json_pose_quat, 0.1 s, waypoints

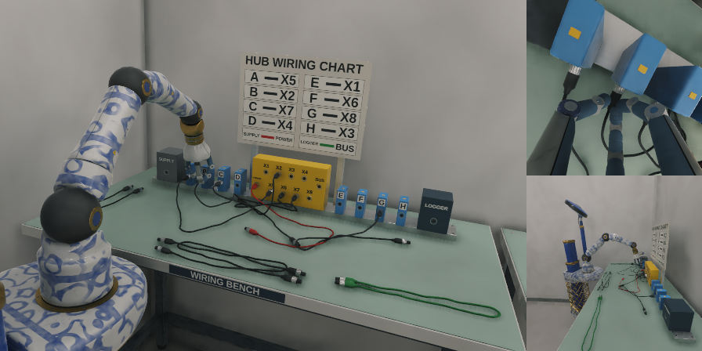R 663 188 63, 28 5 -96, 16 -99 -1, 6, tips 0 -14 147, 4 9 144, -6 7 143. Base. Camera -415 -739 545, 80 51 -31, 55 -83 6
{"arm": {"position": [0.663, 0.188, 0.063], "rotation": [0.016, -0.986, -0.079, -0.144], "gripper": 0.006, "thumb": [0.000, -0.014, 0.147], "index": [0.004, 0.009, 0.144], "middle": [-0.006, 0.007, 0.143]}, "base": [0.000, 0.000, 0.000]}

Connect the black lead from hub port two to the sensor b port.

{"arm": {"rotation": [0.015, -0.985, -0.077, -0.153], "gripper": 0.017, "thumb": [0.000, 0.011, 0.131], "index": [-0.016, -0.009, 0.125], "middle": [0.015, -0.009, 0.126]}}
